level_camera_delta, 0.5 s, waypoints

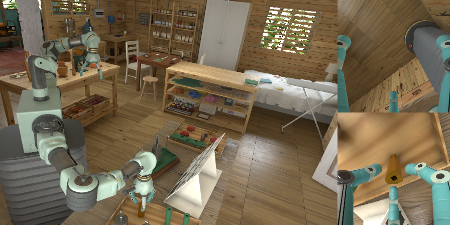R -35 824 746, 0 100 -1, -18 1 98, 46, tips 0 -31 147, 26 15 147, -27 15 147. L -469 496 1527, 0 100 0, 78 0 -63, 142, tips 0 82 147, 71 -41 147, -71 -41 147. Base. Camera 910, 5 43 90, 99 -10 0

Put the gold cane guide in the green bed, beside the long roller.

R502500498500500500487t500507500i494496500m506496500 B500500500
